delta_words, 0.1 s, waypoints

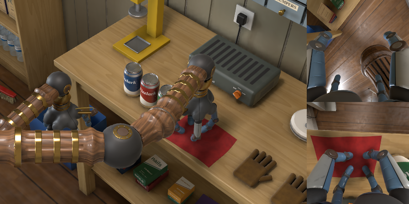R 183 1300 1129, 0 100 1, -9 -1 100, 50, tips 0 -35 179, 35 0 179, 0 35 179, -35 0 179. L -264 1454 1198, 0 100 0, 74 0 -68, 195, tips 0 110 179, 110 0 179, 0 -110 179, -110 0 179. Camera 2199, 3 72 69, 100 -4 0

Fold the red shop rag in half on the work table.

R down 2 near 8 tipnear 1 ccw 7 close 1t500500500i499500500m500499500r501500500 L right 0 tipaway 0
